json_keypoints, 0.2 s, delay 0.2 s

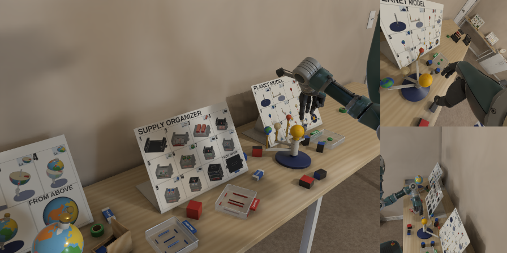R 312 -414 238, 0 0 -100, -11 -99 0, 60, tips 15 10 124, 24 84 125, 6 85 125, -10 40 66, -21 39 59. Base. Camera 66 713 709, 52 -73 -44, -82 -57 -2
{"arm": {"points": [311.6, -413.6, 358.2, 316.2, -374.0, 238.2, 307.4, -453.5, 238.2], "thumb": [14.8, 9.5, 124.1], "index": [24.0, 84.2, 125.4], "middle": [6.3, 84.7, 125.3], "ring": [-10.0, 40.1, 65.8], "little": [-21.2, 39.3, 59.2]}, "base": [0.0, 0.0, 0.000]}

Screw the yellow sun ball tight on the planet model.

{"arm": {"points": [305.2, -407.8, 371.3, 305.1, -367.7, 251.3, 305.5, -448.1, 251.4], "thumb": [14.4, 9.4, 123.9], "index": [24.0, 85.0, 125.4], "middle": [6.3, 84.5, 125.3], "ring": [-10.1, 40.1, 65.9], "little": [-21.2, 39.0, 59.0]}}
